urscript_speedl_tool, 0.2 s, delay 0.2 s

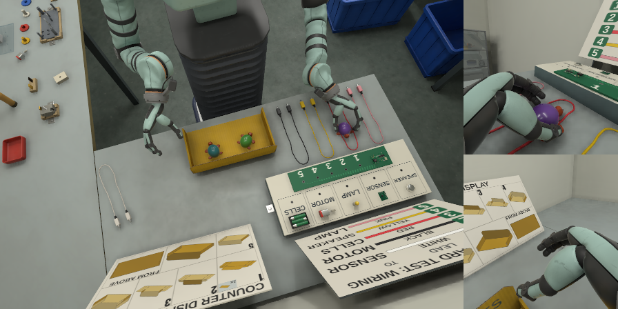R -215 683 273, 50 64 -58, -76 0 -65, 60, tips 13 3 105, 18 76 106, 4 75 105. L 336 834 376, 4 58 -82, -99 14 6, 45, tips 13 -10 105, 17 -69 106, 4 -66 105. Base. Camera 853, -5 94 33, 100 6 0

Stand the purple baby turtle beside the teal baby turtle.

speedl(in_tool([0.000, 0.000, 0.000, 0.00, 0.00, 0.00]), a=5) # right
rq_move(65) # right
set_thumb([0.000, 0.000, 0.000]) # right
set_index([0.000, 0.000, 0.000]) # right
set_middle([0.000, 0.000, 0.000]) # right
speedl(in_tool([0.000, 0.000, 0.000, 0.00, 0.00, 0.00]), a=5) # left
rq_move(155) # left
set_thumb([0.000, -0.011, 0.000]) # left
set_index([0.000, 0.018, 0.000]) # left
set_middle([0.000, 0.016, 0.000]) # left
set_base([0.000, 0.000, 0.00])
